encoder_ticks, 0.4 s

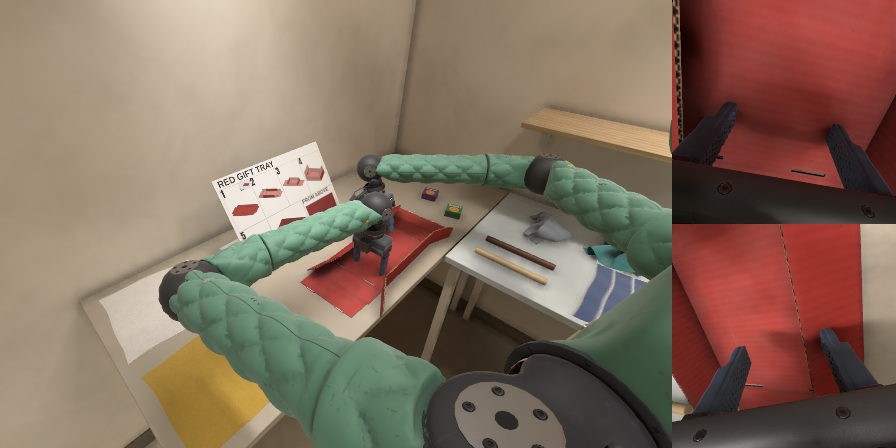R joints 81 31 -90 88 93 -101 -57, 792 -116 55, -30 -13 -94, 86 40 -33, 66. L joints 73 29 -86 108 -106 90 13, 684 -12 15, 0 0 -100, -91 -41 0, 85. Torso joints 625. Base. Camera 50 419 701, 73 -36 -58, -42 -91 3
2973,2399,1029,3050,3106,894,1403,66,2880,2376,1070,3275,844,3076,2195,85,625,0,0,2048

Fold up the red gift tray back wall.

2976,2393,1025,3039,3112,887,1400,66,2874,2375,1065,3271,838,3071,2196,85,624,0,0,2048
